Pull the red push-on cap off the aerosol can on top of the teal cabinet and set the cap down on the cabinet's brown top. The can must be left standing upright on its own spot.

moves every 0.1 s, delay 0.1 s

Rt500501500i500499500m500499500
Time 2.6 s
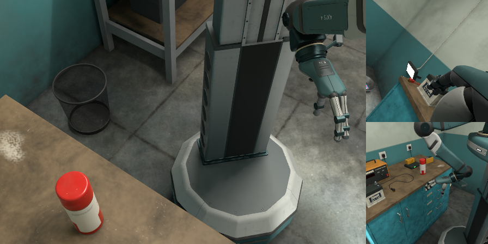C554 R579675375512588455515453413096t515488623i521606624m504606625e577579361

R493498496500503500500t500508501i500492501m500495500
R483495490501508499500t500511503i500492502m500494500
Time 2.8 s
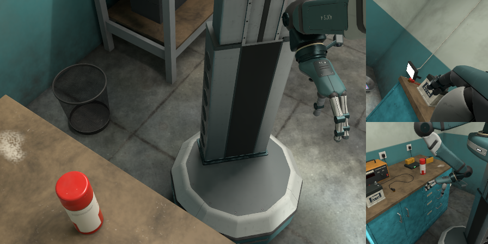C554 R578675375512588455514453413096t515489623i521604625m504606625e577579361

R471493484502513499500t500507501i500494501m500495500
R463491479503516498500i500497500m500495500
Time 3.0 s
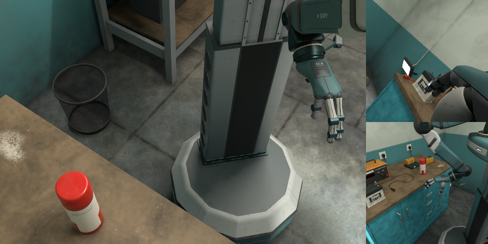C554 R574674372510589455508454411088t515496625i521598626m504601625e573577360

R458490478504518498500t500501500i500499500m500499500
R456489478504518498500t500514501i500491501m500494500
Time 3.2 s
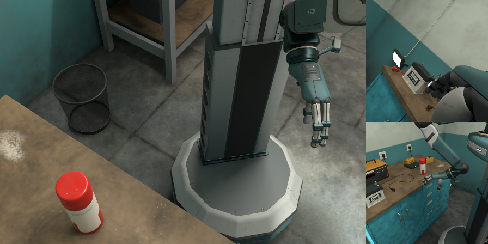C554 R566672368506590456496456410084t515498625i521596626m504598625e564572359

R456489479504517497500t500499500i500501500m500499500
R455489480504517496500t500508500i500495500m500496500
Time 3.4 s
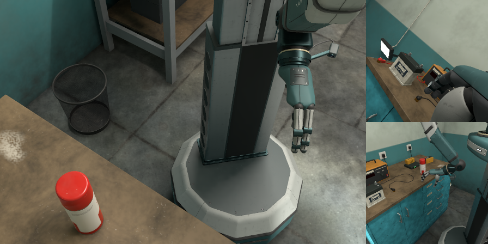C554 R557670363502591458484459410075t515504626i521592627m504596625e554564359

R454489481504516496500t500493499i500504499m500499500
R453489482503516496500t500504500i500498500m500497500
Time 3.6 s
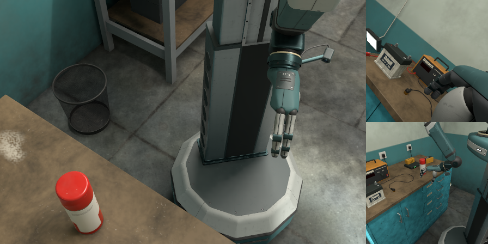C554 R547668359500592461471463412074t515504626i521592626m504595625e545556360

R453489484503515496500t500493499i500504499m500501500
R453489485503515495500
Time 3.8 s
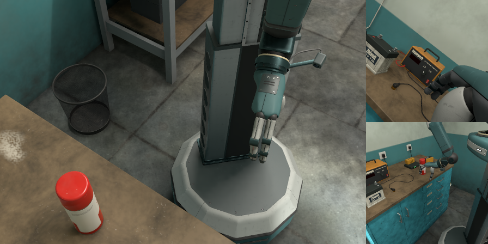C554 R538666355499593463460466415075t515503626i521593626m504594625e537549363

R452489486503515494500t500495499
R452490487503515494500
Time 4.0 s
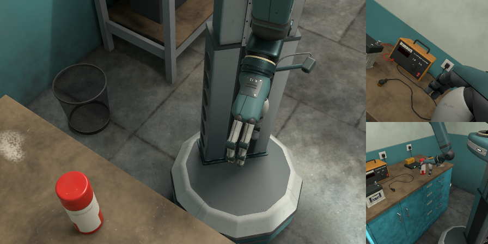C554 R528663352499594465450469419081t515499625i521595625m504595625e531541367

R451490488503514494500
R451490490502514494500
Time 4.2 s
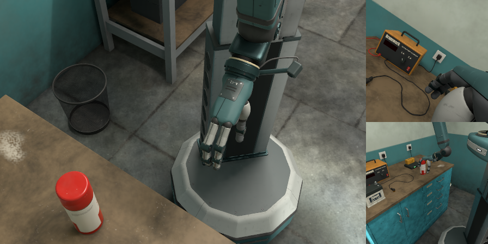C554 R519661349500595467440474424082t515498625i521596625m504596625e525535372

R450490491502514494500
R450490492501514493500
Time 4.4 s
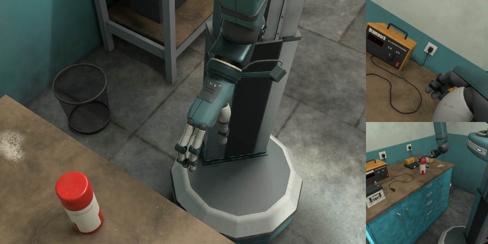C554 R509659347501595468432478430083t515498625i521596625m504596625e521530377

R450491494501514493500
R449492496501514494500
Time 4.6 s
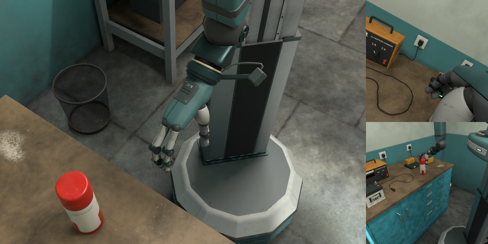C554 R498657345503595469424482438083t515498625i521596625m504596625e517526381

R449492498500513494500
R449493499500513494500
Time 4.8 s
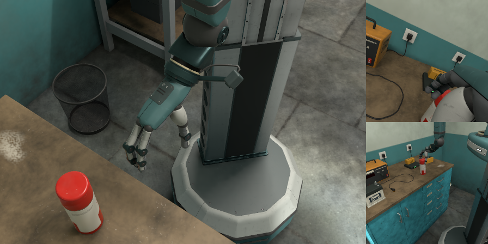C554 R488656344505595469417486445083t515498625i521596625m504596625e514524385

R449493501499513495500
R449495503499513495500
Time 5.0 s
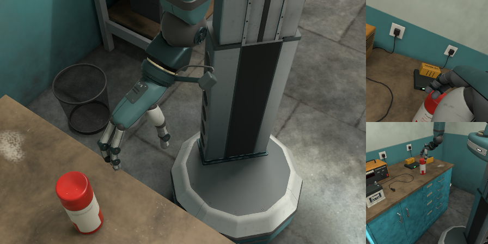C554 R478655343506595469412490454083t515498625i521596625m504596625e511522389

R449497506499513495500
R450499508499512495500
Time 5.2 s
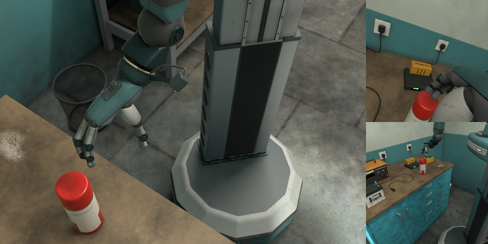C554 R467654343507594467408494462083t515498625i521596625m504596625e508522392

R451504509499512496500
R455511510499511497500
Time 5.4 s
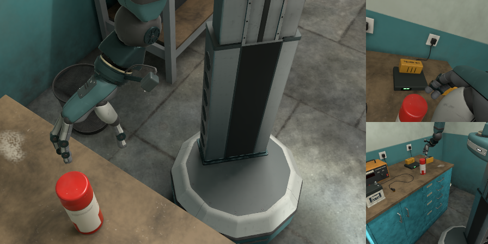C554 R457654345507594466404497471083t515498625i521596625m504596625e504524394

R466517507499508498500
R480521503499505499500
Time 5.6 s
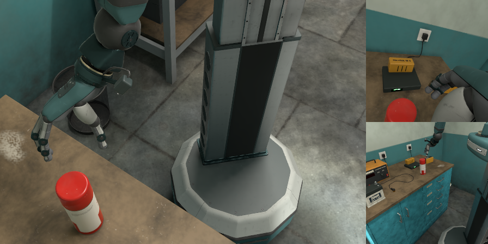C554 R448656346507593464402499478083t515498625i521596625m504596625e500527396

R491517500
R497508500500501500500
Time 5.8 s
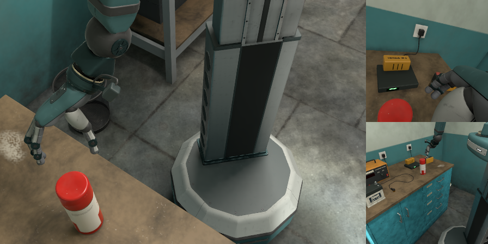C554 R445661346507593464402500481083t515498625i521596625m504596625e497532396

hold
hold
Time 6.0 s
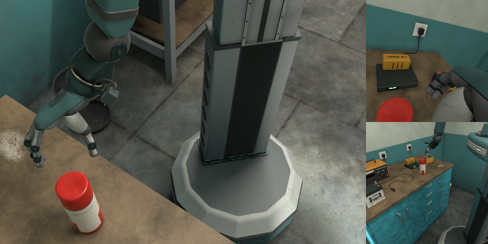C554 R445662346507593464402500481083t515498625i521596625m504596625e497534396

R500501500
R500510494500499500500
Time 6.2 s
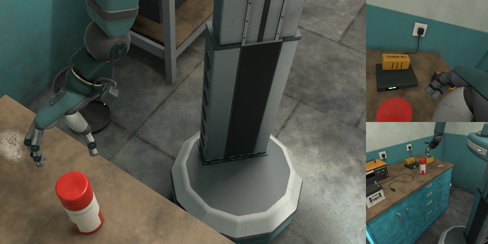C554 R445662346507593464402500481083t515498625i521596625m504596625e497534396

R501520488500498500500
R501529485500497500500
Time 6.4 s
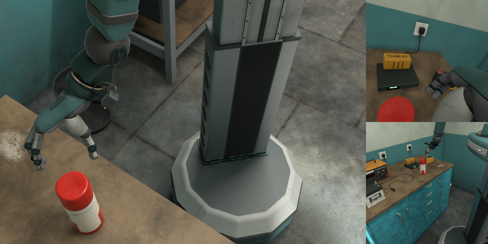C554 R445665345508593464402500480083t515498625i521596625m504596625e496535395

R501532484
R502529486500498500500
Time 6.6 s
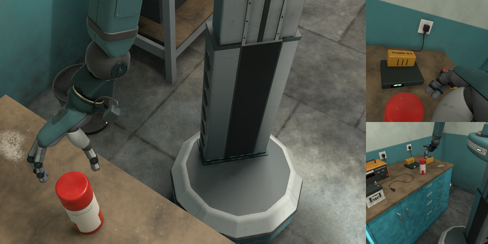C554 R445671342508593464402500478083t515498625i521596625m504596625e496541393

R502524489500498501500
R502518493
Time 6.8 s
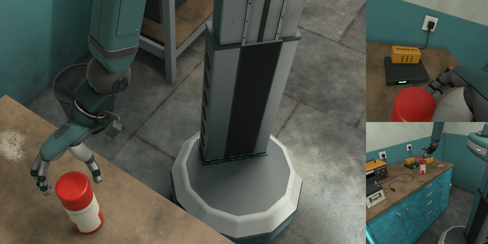C554 R445677339509593464403501477083t515498624i521596625m504596625e495548391

R501512496
R500505498500500500500
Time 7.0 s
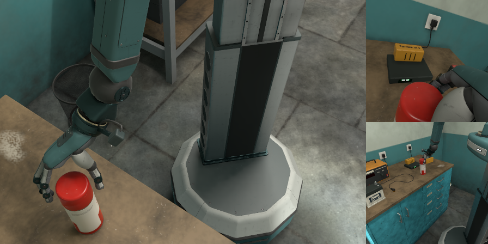C554 R446681337509593464403500476083t515498625i521596625m504596625e495552390

hold
R501500500
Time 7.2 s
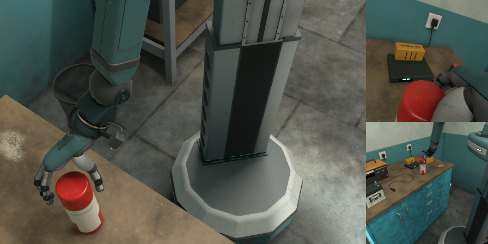C554 R446681337509593464403500476083t515498625i521596625m504596625e495553389

hold
Rt500504500i500494500m500495500
hold
Rt500504500i500494500m500495500
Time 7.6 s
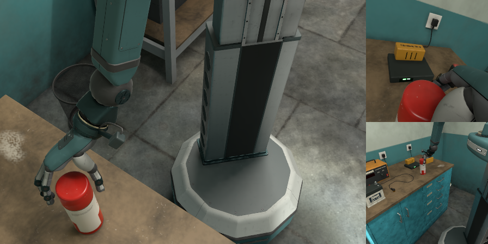C554 R446682337509593464403500476080t515499625i521594625m504595625e495553389

Rt500504500i500494500m500495500
Rt500504500i500494500m500495500
